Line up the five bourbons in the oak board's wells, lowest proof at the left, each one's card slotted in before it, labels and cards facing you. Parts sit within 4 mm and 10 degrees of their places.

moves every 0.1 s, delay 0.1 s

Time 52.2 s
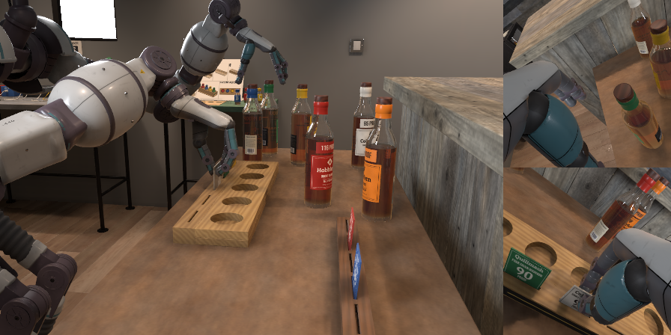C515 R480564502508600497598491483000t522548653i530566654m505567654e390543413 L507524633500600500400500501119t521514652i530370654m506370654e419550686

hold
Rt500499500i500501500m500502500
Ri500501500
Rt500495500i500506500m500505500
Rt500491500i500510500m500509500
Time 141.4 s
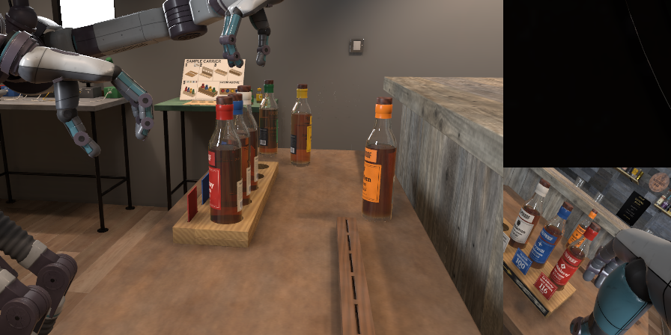C515 R445534432533594508591466523060t521518653i530598655m506598655e292494398 L498505521501600498573501568056t522481653i530404654m506403655e450477617

L505501546500492501500
L505502547501493501500e495503546
L505501546500493501500
L505500545500492500500t500501500m500499500
L507501545501492500500e491502539
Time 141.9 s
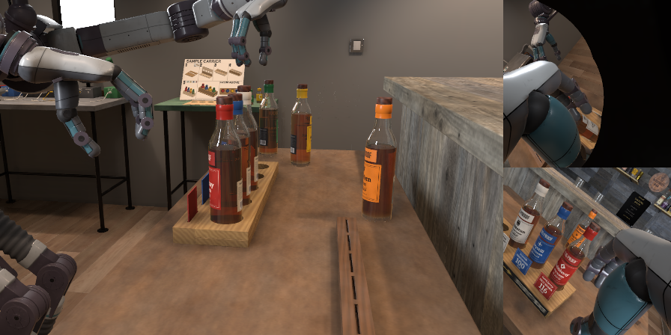C515 R444534432533594508591466523060t521518653i530598655m506598655e292493398 L500505543500600498564501577057t522481653i530403654m506403655e449479637

L507500545501493501500
L507501544500493501500e490501534
L508501544500493500500
L507501544500492500500
L507502544500492501500i499499500e489502530
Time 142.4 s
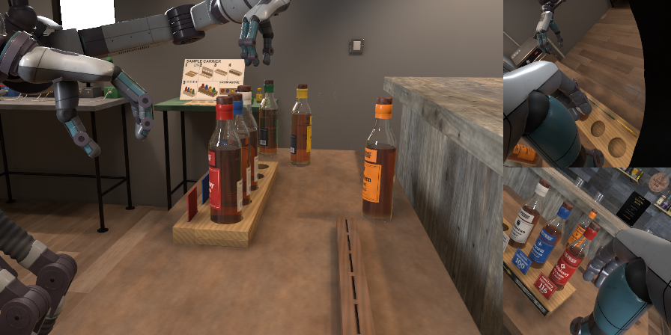C515 R444534432533594508591466523060t521518653i530598655m506598655e292493398 L504506567501600499553501585058t522481653i530403654m506403655e443480657

L507502544501493501500
L507503544501493500500i500499500
L507505545501492500500e485504529
L506501546500492500500m500499500
L506499546500493500500e485501525
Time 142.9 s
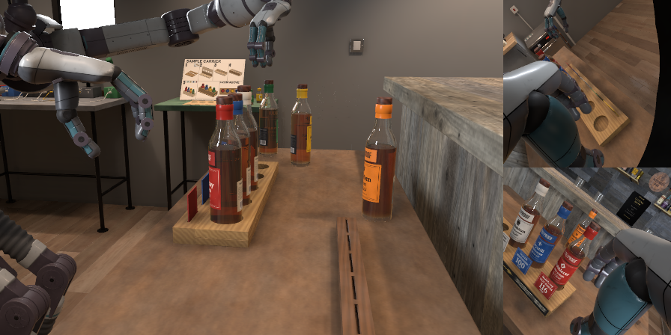C515 R444534432533594508591466523060t521518653i530598655m506598655e292492398 L508507591500600500540500592058t522481653i530402654m506403655e437482673

L506500543501493500500
L507500538501494500500
L506501533500494500500e490500515
L504508526501495500500
L503513519501497500500
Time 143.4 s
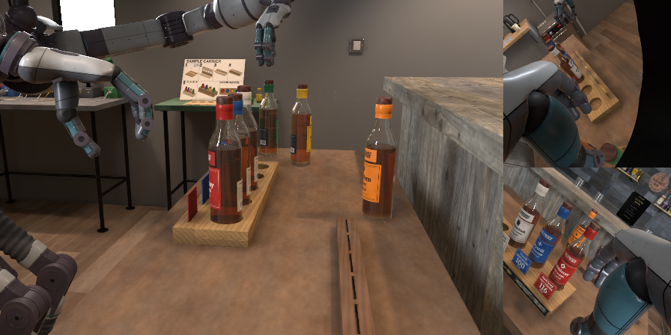C515 R444534432533594508591466523060t521518653i530598655m506598655e292493398 L512508611500600500529500596059t522481653i530402654m506402655e430483684

L502515508
L501516502
L500512499
L499508500
hold
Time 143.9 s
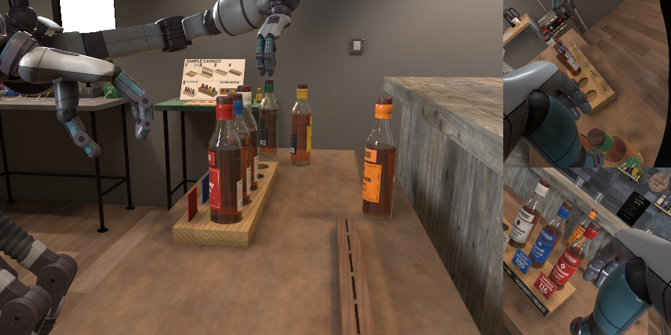C515 R444534432533594508591466523060t521518653i530598655m506598655e292494398 L512515614500600500527500596059t522481653i530402654m506402655e428487687

hold
L500500499
hold
hold
hold
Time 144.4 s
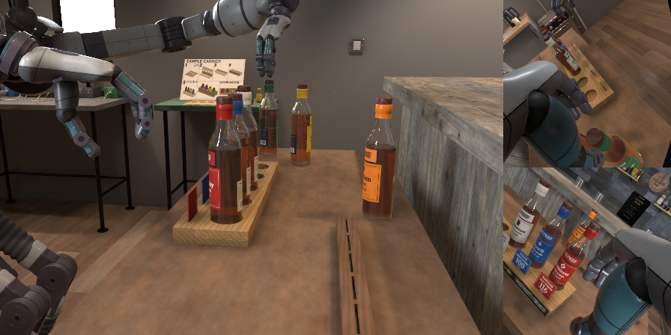C515 R444534432533594508591466523060t521518653i530598655m506598655e292494398 L512515614500600500527500596059t522481653i530402654m506402655e428487687

L500502501
L500505501m500501500e498499502
L500510500
L500513500t500499500i500501500m500502500
L501519501t500496500i500502500
L501518501t500499500i500501500
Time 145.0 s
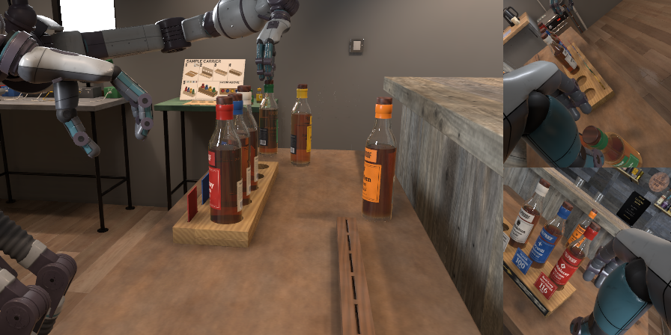C515 R444534432533594508591466523060t521518653i530598655m506598655e292493398 L512519615500600500527500596058t522481653i530402654m506403655e428488688

L500517501t500496500i500504500m500504500
L499514500t500495500m500502500
L500510500t501484498i500510499m500506499e499503502
Re499501500 L500506500t500500501i500501500m500502500
Lt500499500i500502500m500502500
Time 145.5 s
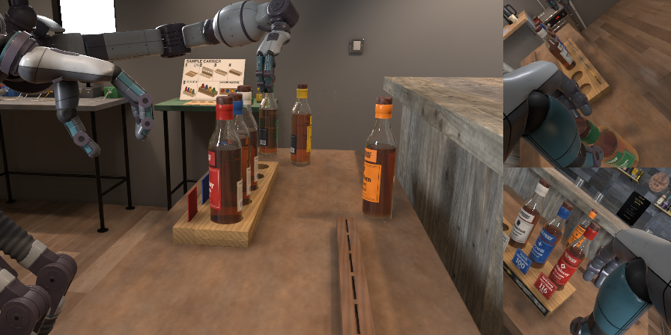C515 R444534432533594508591466523060t521518653i530598655m506598655e292494398 L512527615500600500527500596046t522474653i530408654m506406654e428492689

Lt499506501i500498500
hold
Lt499500500i500500501m500501500
Lt500496500i500503500m500505500
Lt500495500i500504500
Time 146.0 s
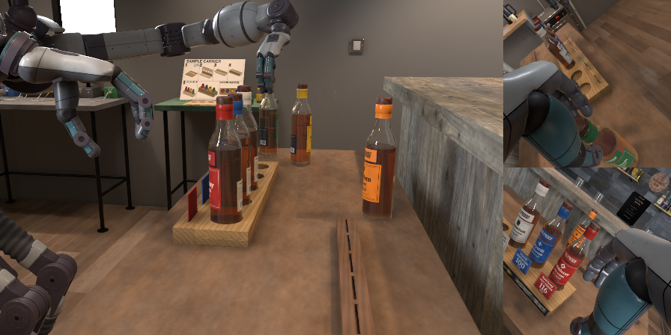C515 R444534432533594508591466523060t521518653i530598655m506598655e292493398 L512528615500600500527500596045t521474653i530409655m506409654e427492690

Li500505500m500505500
Lt500497500i500504500m500505500
Lt500497500i500504500m500505500
Lt500497500i500505500m500505500
Lt500497500m500505500
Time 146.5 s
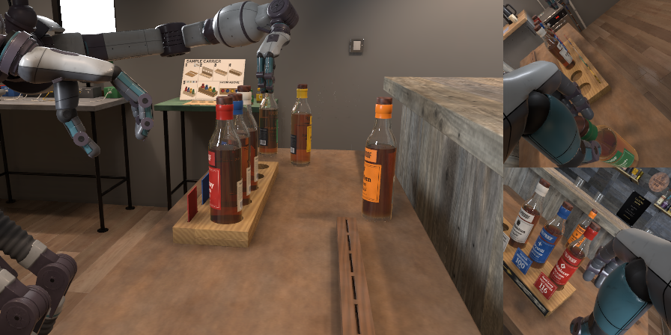C515 R444534432533594508591466523060t521518653i530598655m506598655e292493398 L512528615500600500527500596032t522469653i530416654m506417654e427492690

Lt500496500i500504500m500505500
Li500505500m500505500
Lt500496500m501500500
Lt500496500i500504500m500499500
Lt500501500i500505500
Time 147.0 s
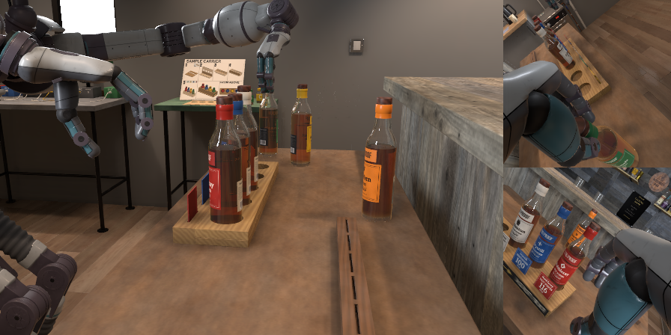C515 R444534432533594508591466523060t521518653i530598655m506598655e292493398 L512528615500600500527500596022t522464653i530422655m506421655e427492690

Lt500495499i500504499m500504499
Lt501483495i499512496m500508497
Lt502479493i499512495m500508497
Lt501484495i500509496m500506498
Lt502480494i500513496m501507498
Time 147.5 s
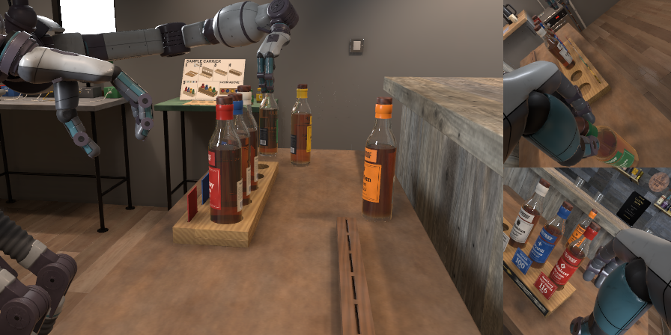C515 R444534432533594508591466523060t521518653i530598655m506598655e292493398 L512528615500600500527500596018t522462653i530424654m505423654e427492690

L500499500t502479493i500514495m501508497
L500497500t502478493i499515495
L500493500m500509497
L500489499t502476492i499516494
L499484498t503473490i499518493m501510496
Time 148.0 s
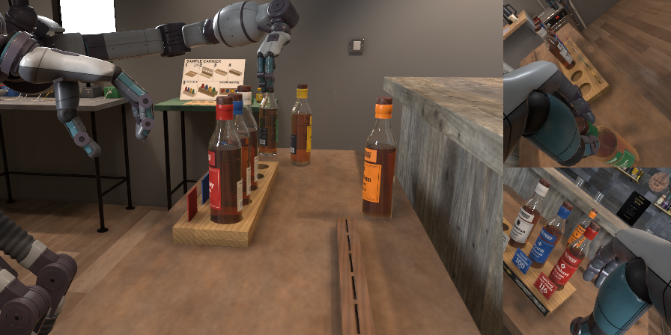C515 R445534432533594508591466523060t521518653i530598655m506598655e292493398 L512527615500600500527500596018t522462653i530424654m505423654e427492689

L499481497500499500500t503469488i499520492m501511495
L499479494500496500500t504468488i499521492m501512495
L499482491500493500500
L498488487500492500500
L497494485500490500500
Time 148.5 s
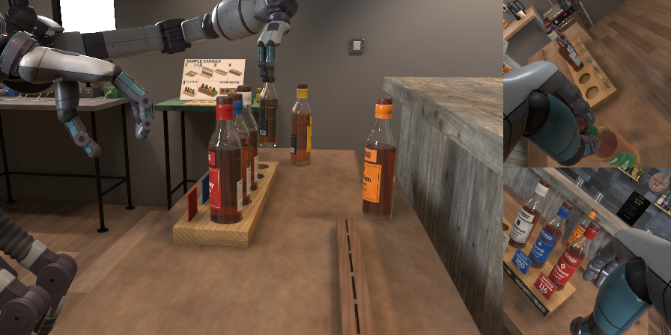C515 R445534432533594508591466523060t521518653i530598655m506598655e292493398 L512519612500600500520500598017t522461653i529424654m505423655e427489689

L497496483500488499500e494494506
L497495481499487499500
L497494479499486500500
L497494478499486500500
L497495476499485499500e496492503
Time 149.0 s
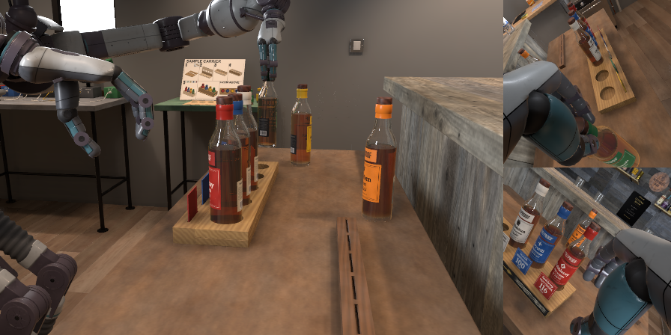C515 R445534432533594508591466523060t521518653i530598655m506598655e292493398 L511518602499600500497500600017t522461653i529424654m505423655e426486691

L497496475500483499500
L496495474500482499500
L496493474499483499500e497487500
L497494474499483499500
L497495474499483499500
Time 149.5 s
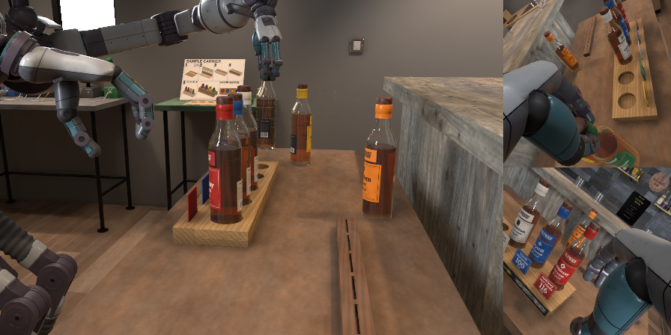C515 R445534432533594508591466523060t521518653i530598655m506598655e292494398 L509517589500600500467500594017t522461653i529424654m505423655e424481691

L497495474500483500500e500484494
L497493474500483499500
L497493474500483499500
L496494474499483499500e502479489
L496495474500482499500
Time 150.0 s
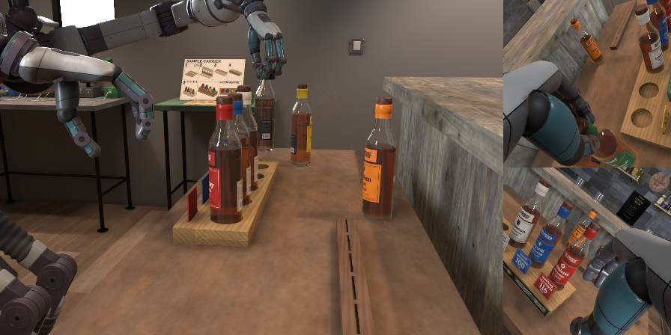C515 R445534432533594508591466523060t521518653i530598655m506598655e292493398 L508515575499600500439499579017t522461653i529424654m505423655e425473687

L495496475500482499500
L495497474500483499500e504479482
L495497474500483499500
L496496474500483499500
L495496474500483500500e506479474
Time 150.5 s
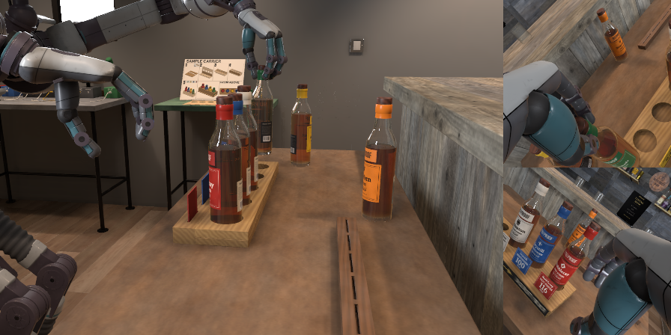C515 R445534432533594508591466523060t521518653i530598655m506598655e292493398 L506515561500600500417500556017t522461653i529424654m505423655e427462678

L496496475500483500500
L496495474500483499500
L495496474501483499500e506480467
L495497473501483499500t503469488m501512494
L495498473500483500500
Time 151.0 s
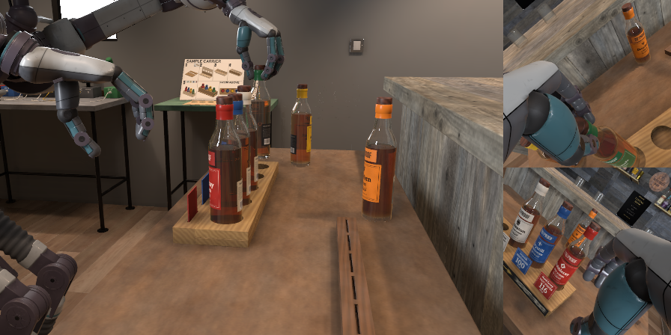C515 R445534432533594508591466523060t521518653i530598655m506598655e292493398 L504514548500600500404500527017t522461653i529424654m505423655e431452663

L495498474500483500500e510492465
L496498476501484500500e512500467
L495497477501485499500
L495497478500486499500
L495496479500487500500
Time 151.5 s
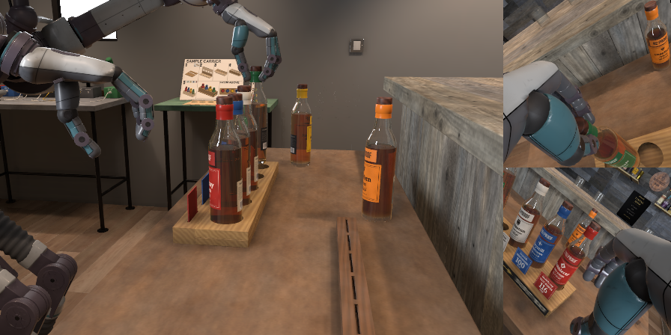C515 R445534432533594508591466523060t521518653i530598655m506598655e292493398 L501514533500600499400500495017t522461653i529425654m505424654e436448642

L496496482501488500500
L497496484501489500500e506501474
L497497486500490500500e508507479
L497499487500491500500
L498502489501493500500
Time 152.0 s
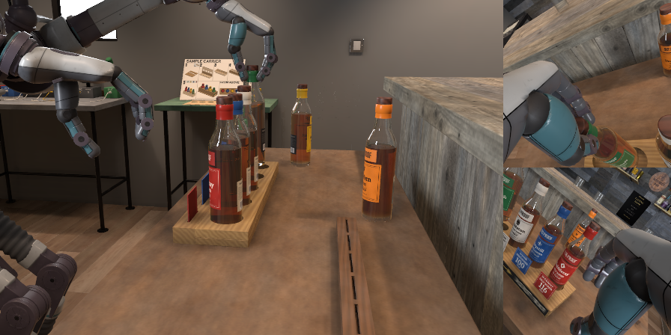C515 R445534432533594508591466523060t521518653i530598655m506598655e292493398 L500514525500600499403500476017t522461653i529425654m505424654e439449631

L498504491501495499500
L498506495500497499500
L499506499
L499505501
L499503501
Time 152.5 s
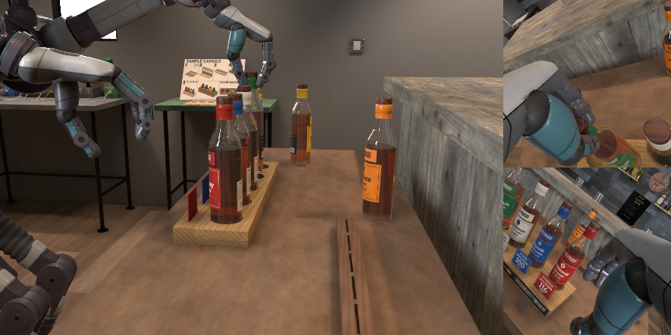C515 R445534432533594508591466523060t521518653i530598655m506598655e292493398 L499518522500600500405500470017t522461653i529425654m505424654e440450625

hold
hold
L499497500
hold
hold
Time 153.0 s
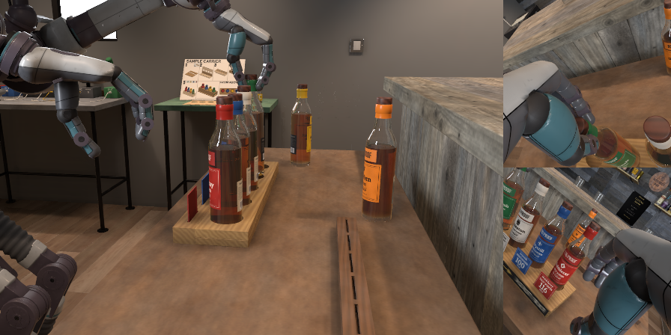C515 R445534432533594508591466523060t521518653i530598655m506598655e292493398 L499519522500600500405500470017t522461653i529425654m505424654e440451625

hold
hold
L499497500
hold
hold
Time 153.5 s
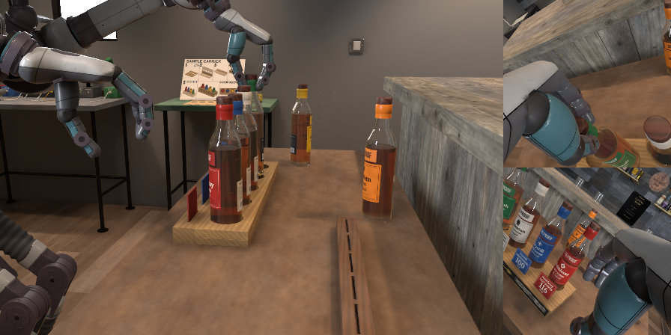C515 R445534432533594508591466523060t521518653i530598655m506598655e292493398 L499519522500600500405500470017t522461653i529425654m505424654e440451625

hold
L499498500501499500500
L500499500
L500500500501500500500
L500500500
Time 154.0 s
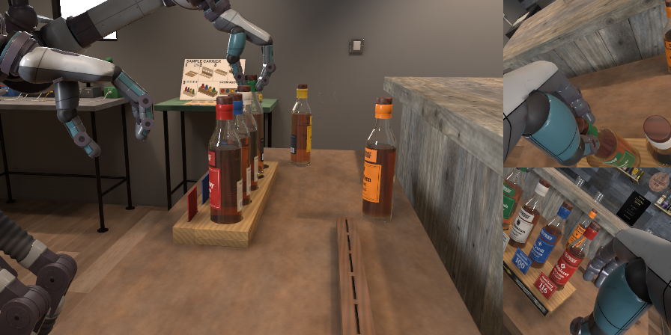C515 R445534432533594508591466523060t521518653i530598655m506598655e292493398 L499519522500600501405501469017t522461653i529425654m505424654e440451624

hold
L500497500
hold
hold
hold
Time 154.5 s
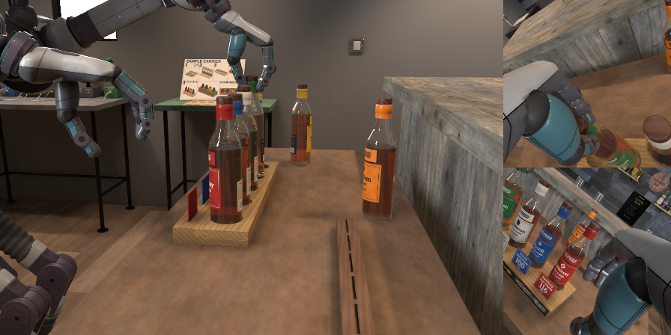C515 R445534432533594508591466523060t521518653i530598655m506598655e292493398 L500519522500600501405501469017t522461653i529425654m505424654e441451624

L499498500
hold
L499498500
Lt502469488
L499498500
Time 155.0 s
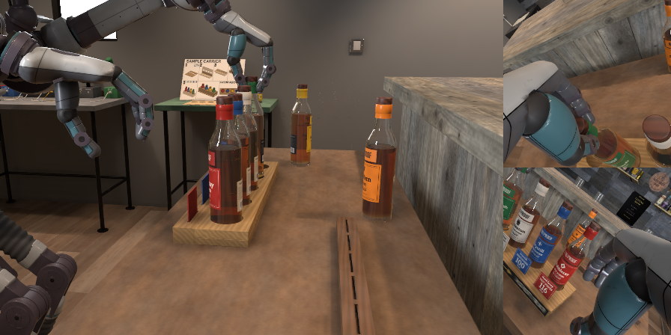C515 R445534432533594508591466523060t521518653i530598655m506598655e292493398 L499520522500600501405501469017t521461653i529425654m505424654e441451624

L499499500
hold
L499500501
L499500501
L500501501
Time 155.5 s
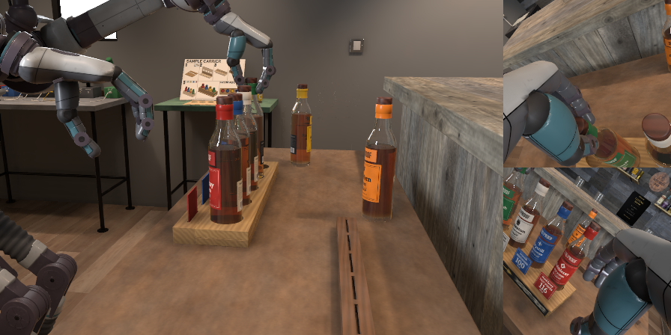C515 R445534432533594508591466523060t521518653i530598655m506598655e292493398 L499521522500600501405501469017t521461653i529425654m505423654e441452624

L500500500
L499500500
L499498500501500500500
hold
hold
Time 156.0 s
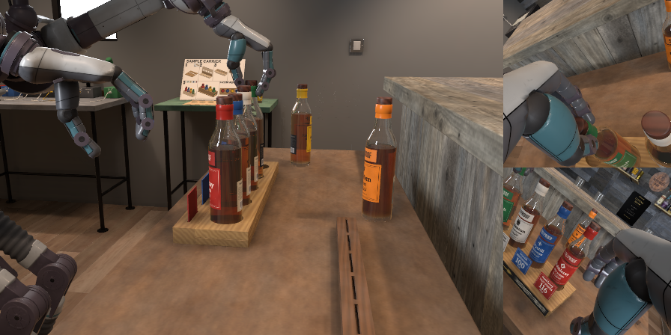C515 R445534432533594508591466523060t521518653i530598655m506598655e292493398 L499522522500600502405501469017t521461653i529425654m505423654e441452624

hold
L499498500
L499500499
L500501499
L500501500
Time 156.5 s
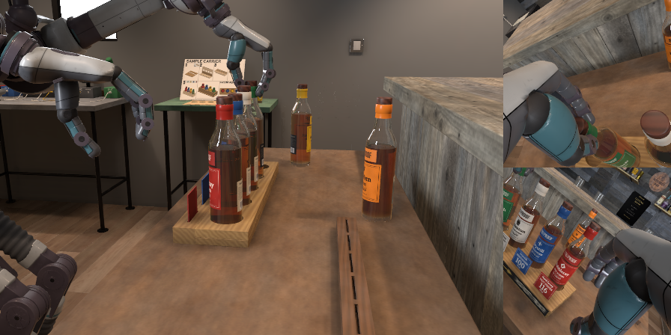C515 R445534432533594508591466523060t521518653i530598655m506598655e292493398 L499523522500600502405501469017t520461653i529425654m505423654e441453624

L500501500
L499501500
L499501500
L499500500
hold
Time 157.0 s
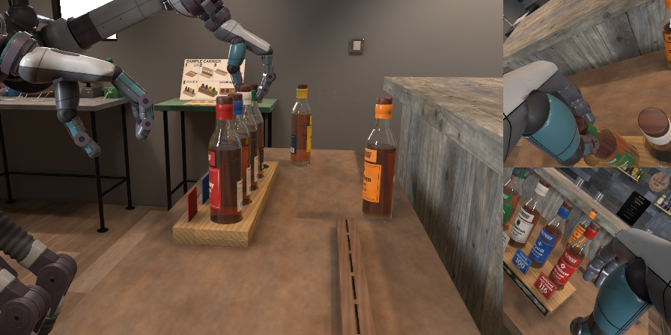C515 R445534432533594508591466523060t521518653i530598655m506598655e292493398 L499524522500600502405501469017t520461653i529425654m505423654e442454623

L500499500
hold
hold
L499501500t503476492i500515494m501510496
Lt501492498i500505499m500503499
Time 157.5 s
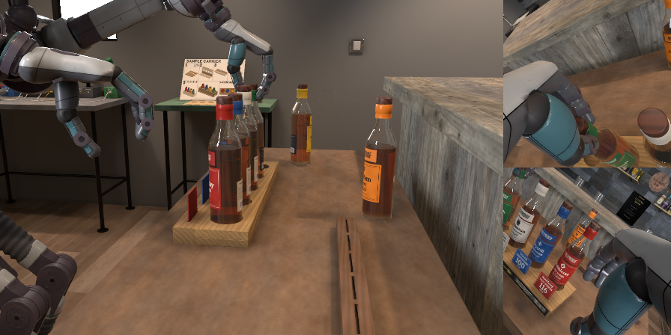C515 R444534432533594508591466523060t521518653i530598655m506598655e292493398 L499524522500600502405501469017t521461653i529425654m505423654e442454623

Lt500501500i500499500m500499500
hold
Lt500501500i500499500m500499500
hold
Lt500503500i500497500m500497500
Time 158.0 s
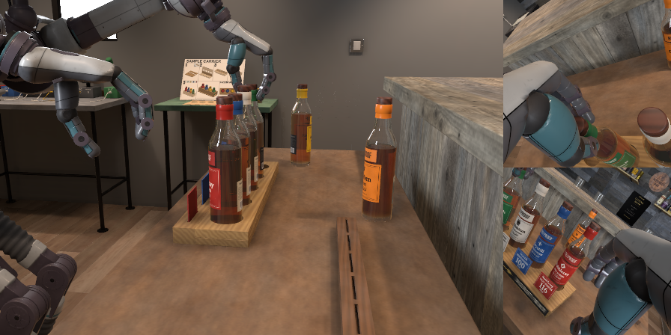C515 R444534432533594508591466523060t521518653i530598655m506598655e292493398 L499524522500600502405501469021t521463653i530422654m505421655e442454623

Lt500507500i499493500m500493500
Lt500510500i500488500m501488500
Lt501511500i500487500m501488500
Lt501510500i501488500m501489500
Lt501510500i500491500m500491500
